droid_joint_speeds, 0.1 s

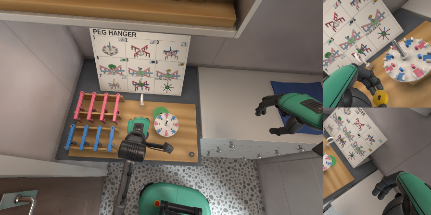R joints 158 35 -133 111 -60 47 -151, 452 -68 348, -1 -1 -100, 87 50 -2, 40, tips 15 19 124, 23 74 125, 7 74 125, -10 41 66, -22 39 60. L joints 3 15 8 134 12 -99 11, 412 281 99, 0 0 -100, -99 -14 0, 22, tips 15 -29 124, 24 -66 125, 6 -66 124, -10 -41 57, -21 -40 52. Torso joints 322. Base. Camera 256 215 747, 40 2 -92, 18 -98 6

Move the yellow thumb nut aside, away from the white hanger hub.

[0.00, 0.00, 0.00, 0.00, 0.00, 0.00, 0.00, 0.59, 0.000, 0.000, 0.000, 0.000, 0.000, 0.000, 0.000, 0.000, 0.000, 0.000, 0.000, 0.000, 0.000, 0.000, 0.000, 0.79, 0.06, -0.20, -0.10, 0.02, -0.65, 0.12, 0.92, 0.000, 0.000, 0.000, 0.000, 0.000, 0.000, 0.000, 0.000, 0.000, 0.000, 0.000, 0.000, 0.000, 0.000, 0.000, 0.000, 0.000, 0.000, 0.00]
